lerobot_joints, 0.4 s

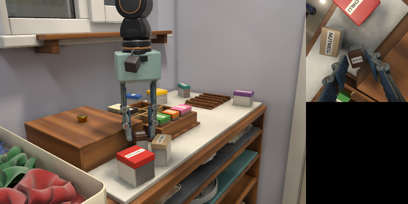R joints -33 38 -5 93 3 48 65, 496 265 856, 1 0 -100, 62 79 0, 41. Torso joints 305. Camera 112 670 1080, 62 -74 -27, -77 -64 -3
{"j1.pos": -33.2, "j2.pos": 38.2, "j3.pos": -4.7, "j4.pos": 93.3, "j5.pos": 3.4, "j6.pos": 48.3, "j7.pos": 65.3, "grip.pos": 30, "t1.pos": 305.3}

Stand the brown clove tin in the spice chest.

{"j1.pos": -33.2, "j2.pos": 38.3, "j3.pos": -4.7, "j4.pos": 93.4, "j5.pos": 3.5, "j6.pos": 48.0, "j7.pos": 65.3, "grip.pos": 13, "t1.pos": 305.2}
